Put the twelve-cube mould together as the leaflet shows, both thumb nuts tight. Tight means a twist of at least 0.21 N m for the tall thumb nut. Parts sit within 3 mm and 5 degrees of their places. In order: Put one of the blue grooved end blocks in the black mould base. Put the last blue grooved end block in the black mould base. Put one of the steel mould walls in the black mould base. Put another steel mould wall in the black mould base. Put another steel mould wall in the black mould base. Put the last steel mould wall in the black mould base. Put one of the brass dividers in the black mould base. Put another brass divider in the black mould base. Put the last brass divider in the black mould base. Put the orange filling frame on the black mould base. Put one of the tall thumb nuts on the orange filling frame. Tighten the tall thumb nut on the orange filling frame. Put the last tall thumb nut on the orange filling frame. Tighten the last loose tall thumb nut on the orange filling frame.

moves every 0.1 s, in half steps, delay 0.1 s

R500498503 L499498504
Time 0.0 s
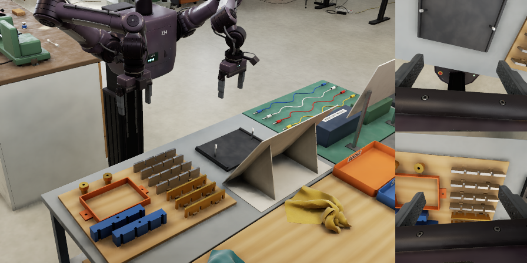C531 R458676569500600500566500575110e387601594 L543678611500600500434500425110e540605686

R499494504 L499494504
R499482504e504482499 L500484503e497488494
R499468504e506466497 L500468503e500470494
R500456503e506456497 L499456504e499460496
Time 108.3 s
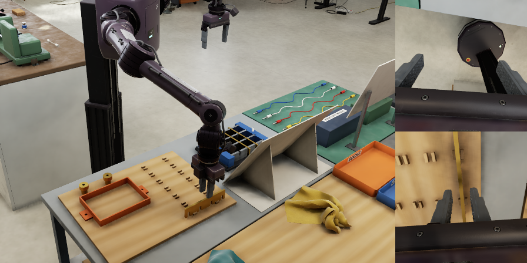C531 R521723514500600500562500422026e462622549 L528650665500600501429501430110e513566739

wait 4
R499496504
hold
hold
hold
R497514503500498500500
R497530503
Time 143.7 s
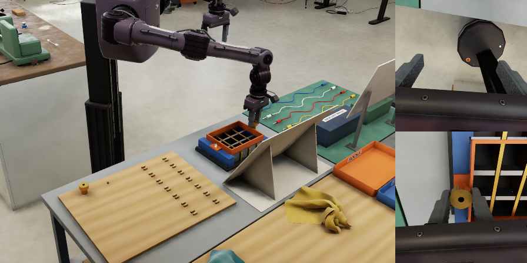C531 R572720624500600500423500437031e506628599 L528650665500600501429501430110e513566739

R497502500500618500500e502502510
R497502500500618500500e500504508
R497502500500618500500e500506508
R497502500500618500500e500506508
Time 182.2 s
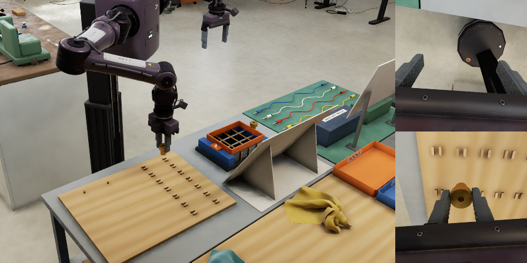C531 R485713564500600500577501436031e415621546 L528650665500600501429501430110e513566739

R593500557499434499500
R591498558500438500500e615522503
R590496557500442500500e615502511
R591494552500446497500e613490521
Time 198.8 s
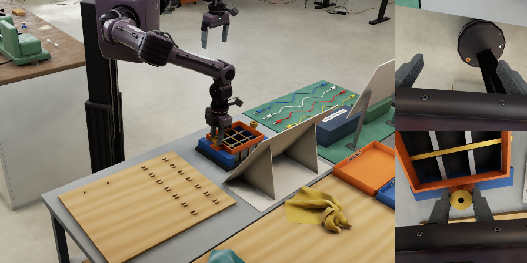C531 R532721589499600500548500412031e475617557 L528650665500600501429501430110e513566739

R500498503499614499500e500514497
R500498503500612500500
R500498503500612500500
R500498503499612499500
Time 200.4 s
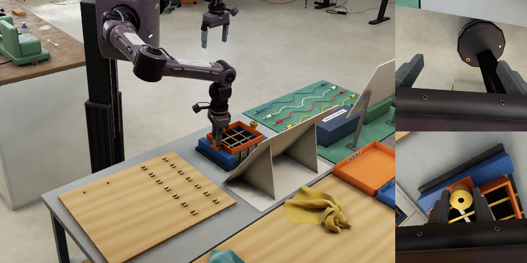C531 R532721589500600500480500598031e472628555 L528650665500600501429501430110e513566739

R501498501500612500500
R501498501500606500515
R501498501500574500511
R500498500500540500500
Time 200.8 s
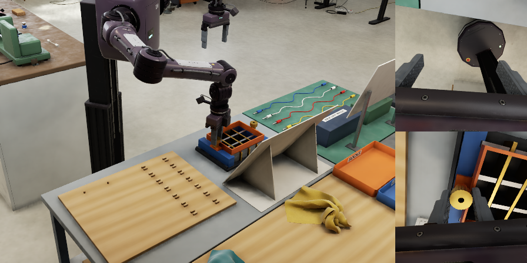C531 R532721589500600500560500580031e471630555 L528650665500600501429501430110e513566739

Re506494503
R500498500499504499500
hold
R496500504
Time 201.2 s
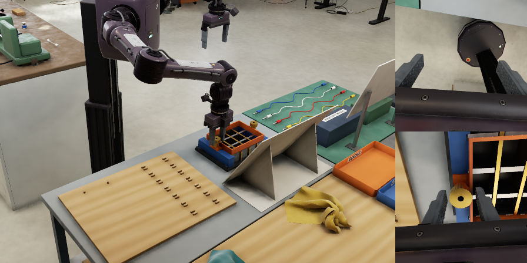C531 R533721589500600500574500568042e472630555 L528650665500600501429501430110e513566739

hold
hold
hold
R499498501500452500500
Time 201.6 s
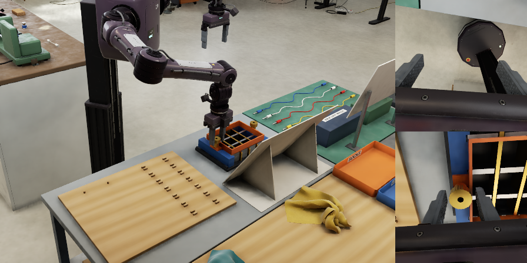C531 R532721589500600500574500568042e472630555 L528650665500600501429501430110e513566739

R499498501500404500500
R496498501500388500500
R497498503500388500500e510484504
R499498501500388500500
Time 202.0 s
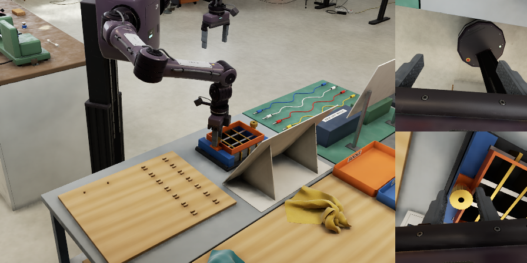C531 R532721589500600500525500597042e472629555 L528650665500600501429501430110e513566739

R500496503500388500500
R499498501500388500500
R499498501500386500500e511482505
R499498501500386500500
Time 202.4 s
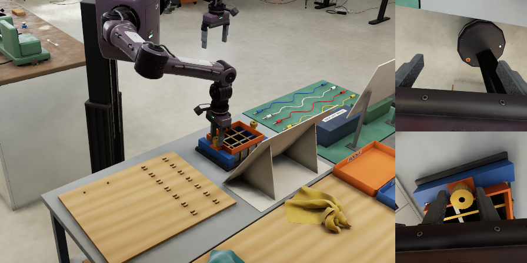C531 R532721589500600500435500576042e473624555 L528650665500600501429501430110e513566739

R500496503499388499500
R497498503499388499500e510482504
R497498503500388500500
R499498501500388500500
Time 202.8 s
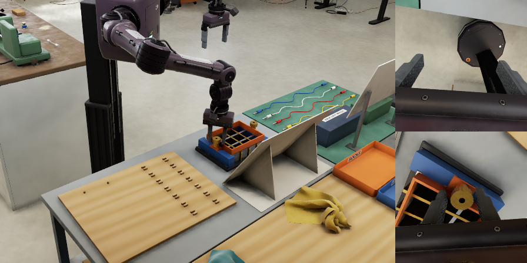C531 R532721589500600500401500510042e474621556 L528650665500600501429501430110e513566739

R499500501500388500500e511482508
R497498503500386500500
R500496503500388500500
R497498503500388500500
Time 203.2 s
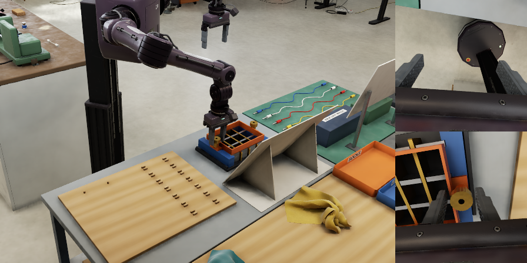C531 R532721589500600500427500431042e475617557 L528650665500600501429501430110e513566739

R497498503501388499500e510476510
R497498503501388499500
R499498501499388499500e504494504
R497498503500388500500
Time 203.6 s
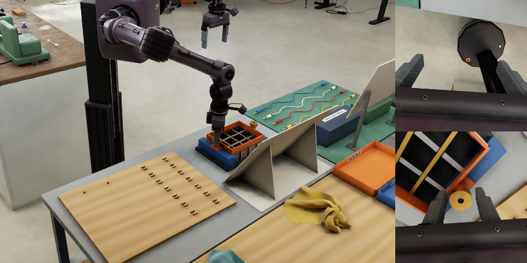C531 R532721589500600500504501400042e477612558 L528650665500600501429501430110e513566739

R499498501500388500500e504504501
R499496501500386500500
R497500500500394500460e504504501
R499498501500426500460
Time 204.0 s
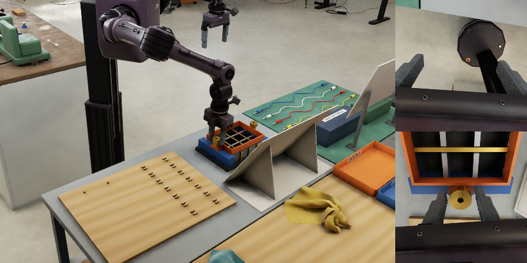C531 R532721589500600500585500447042e477612558 L528650665500600501429501430110e513566739

R497498503500462500460
R499498504500484500500
R500498503499496499468
hold
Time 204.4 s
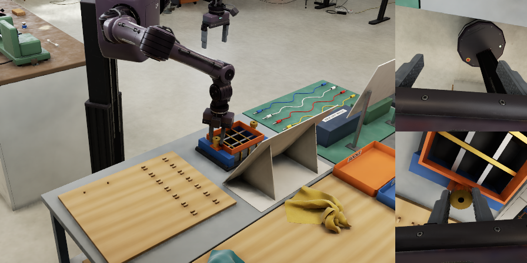C531 R532721589500600500596500472031e477612558 L528650665500600501429501430110e513566739

hold
hold
hold
R500498503500548500500
R500498503500596500500
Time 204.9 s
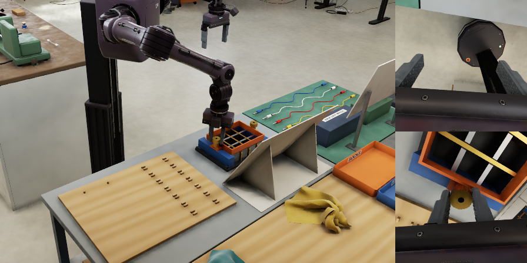C531 R532721589500600500591500458031e477613558 L528650665500600501429501430110e513566739

R500500503500612500500
R500500503500612500500
R500500503500614500500
R500500503500616500500
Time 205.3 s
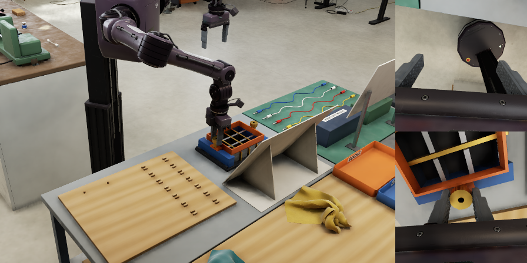C531 R532721589500600500539500408031e476617557 L528650665500600501429501430110e513566739

R500500503500614500500
R500500503499614499500e499518499
R500500503499614499500
R500500503500614500500
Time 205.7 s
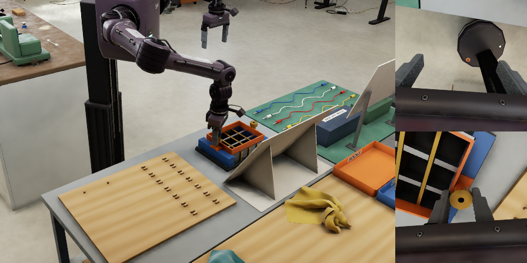C531 R532721589500600500455500411031e474622556 L528650665500600501429501430110e513566739

R501500501500614500500e501516501
R501498501500614500500
R501498501500614500500
R501500501500614500500
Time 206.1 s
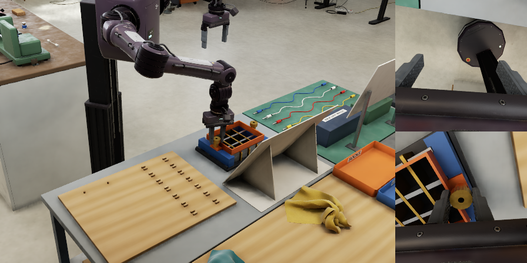C531 R532721589500600500401500486031e472626555 L528650665500600501429501430110e513566739

R501500501500614500500e503512503
R500500500500614500500
R500500500500614500500e507502504
R500500500500616500500
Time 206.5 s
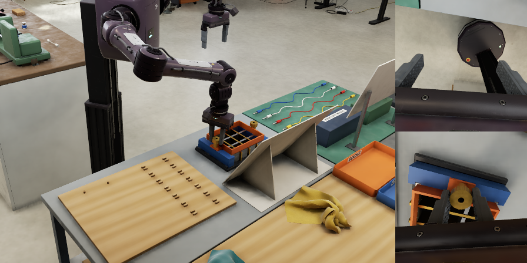C531 R532721589500600500425500566031e472628555 L528650665500600501429501430110e513566739

R500500500500614500500e503508503
R500500500500614500500e507498504
R499500501500614500500e511494505
R499500501500614500500
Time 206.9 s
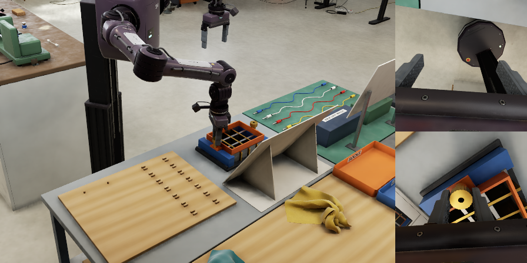C531 R532721589500600500490500600031e472628555 L528650665500600501429501430110e513566739

R499500501500614500500
R499498501500608500514
R499500501500576500511
R499500501500540500500
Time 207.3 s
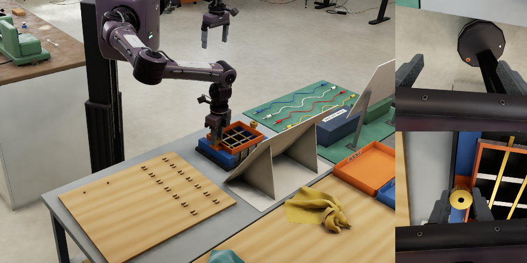C531 R532721589500600500565500576031e471631555 L528650665500600501429501430110e513566739

R500500503500516500500
hold
R499498501
hold
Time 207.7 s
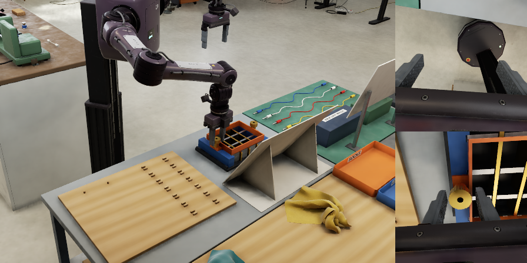C531 R532721589500600500573500568042e471631555 L528650665500600501429501430110e513566739

hold
hold
hold
R499498501500454500500e510486504
R499500501500406500500
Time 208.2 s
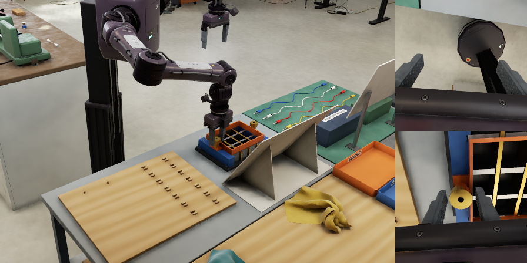C531 R532721589500600500570500571042e471631555 L528650665500600501429501430110e513566739

R499498504500390500500
R499498504500390500500
R499498501500388500500e510484504
R499498501500388500500
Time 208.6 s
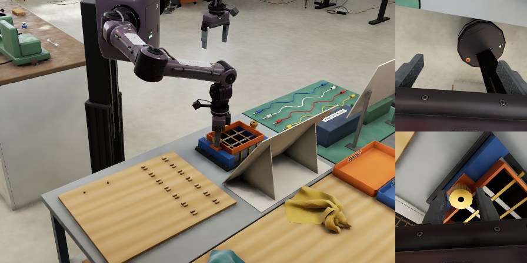C531 R532721589500600500495500600042e472628555 L528650665500600501429501430110e513566739

R499496501499388499500
R497498503499388499500
R496500501500390500500e507482504
R499498501500388500500
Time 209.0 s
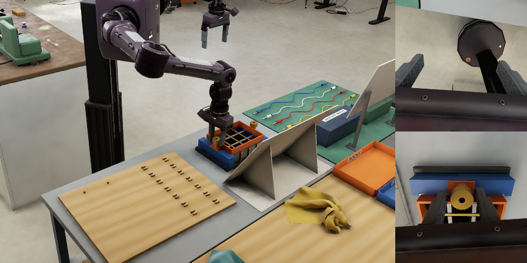C531 R532721589500600500421500562042e473625555 L528650665500600501429501430110e513566739

R499498501500388500500
R497498503500388500500
R497498503499390499500e510480507
R497498503499388499500
